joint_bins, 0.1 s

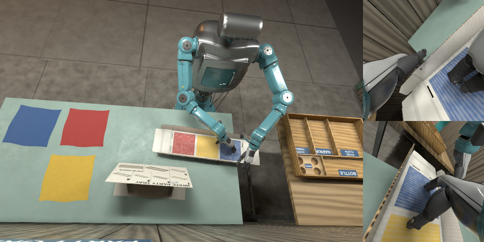R joints 56 0 -57 61 50 -55 -22, 545 79 815, 6 0 -100, 41 91 2, 96, tips 16 -10 122, 21 106 124, 4 106 125. L joints 77 31 -89 70 52 -48 46, 634 187 830, -4 0 -100, -99 13 4, 0, tips 64 -95 80, 23 -81 105, 5 -84 111. Torso joints 305. Base. Camera 960 -376 2076, -42 11 -90, 0 99 13

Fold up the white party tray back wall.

128 128 128 128 128 128 128 255 128 128 128 128 128 128 128 128 128 128 128 128 131 125 125 132 0 128 128 128 128 128 128 128 128 128 128 128 128 128
